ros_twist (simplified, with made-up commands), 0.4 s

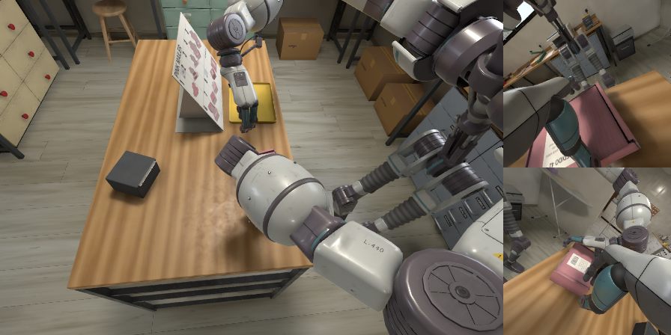R 596 -248 1004, 0 3 -100, -4 100 3, 32, tips 21 32 153, 30 84 155, 6 84 154. L 562 -29 878, 0 -1 -100, 100 5 0, 119, tips 21 45 129, 30 -160 130, 6 -160 131. Base. Camera 774 295 1574, -21 -52 -83, -96 29 6

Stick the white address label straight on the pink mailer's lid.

right_twist: {linear: {x: -0.001, y: -0.003, z: 0.016}, angular: {x: 0.00, y: 0.00, z: 0.00}}
right_gripper: {position: 0.053}
right_thumb: {thumb_x: 0.003, thumb_y: -0.028, thumb_z: 0.000}
right_index: {index_x: 0.000, index_y: 0.029, index_z: 0.000}
right_middle: {middle_x: 0.000, middle_y: 0.028, middle_z: 0.000}
left_twist: {linear: {x: 0.000, y: 0.002, z: 0.073}, angular: {x: 0.00, y: 0.00, z: 0.00}}
left_gripper: {position: 0.119}
left_thumb: {thumb_x: 0.000, thumb_y: -0.004, thumb_z: 0.003}
left_index: {index_x: 0.000, index_y: 0.000, index_z: 0.000}
left_middle: {middle_x: 0.000, middle_y: 0.000, middle_z: 0.000}
cmd_vel: {linear: {x: 0.000, y: 0.000}, angular: {z: 0.000}}
